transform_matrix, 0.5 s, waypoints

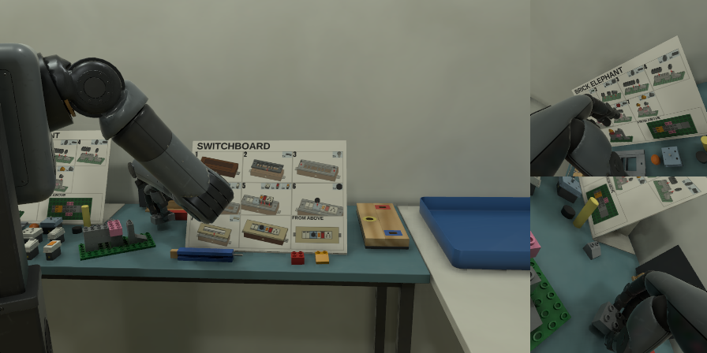R 523 -392 802, 4 -19 -98, 96 27 -1, 26, tips 17 27 123, 26 69 124, 6 69 124, -13 41 58. L 604 -59 1044, 0 0 -100, -100 0 0, 96, tips 17 13 122, 29 -106 123, 6 -107 125, -18 -107 121. Base. Camera -830 -177 1286, 89 -36 -27, -38 -92 -3
right matrix: -0.269 0.962 0.043 0.523 0.943 0.272 -0.192 -0.392 -0.197 -0.012 -0.980 0.802; gripper: 0.026; thumb: 0.017 0.027 0.123; index: 0.026 0.069 0.124; middle: 0.006 0.069 0.124; ring: -0.013 0.041 0.058
left matrix: 0.000 -1.000 0.000 0.604 -1.000 0.000 -0.001 -0.059 0.001 0.000 -1.000 1.044; gripper: 0.096; thumb: 0.017 0.013 0.122; index: 0.029 -0.106 0.123; middle: 0.006 -0.107 0.125; ring: -0.018 -0.107 0.121
base: 0.000 0.000 0.000

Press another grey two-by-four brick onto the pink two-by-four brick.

right matrix: -0.076 0.997 0.009 0.472 0.978 0.076 -0.196 -0.306 -0.196 -0.006 -0.980 0.862; gripper: 0.011; thumb: 0.019 0.043 0.118; index: 0.025 0.059 0.122; middle: 0.006 0.059 0.121; ring: -0.013 0.043 0.056
left matrix: 0.000 -1.000 -0.006 0.603 -1.000 0.000 0.000 -0.058 0.000 0.006 -1.000 1.044
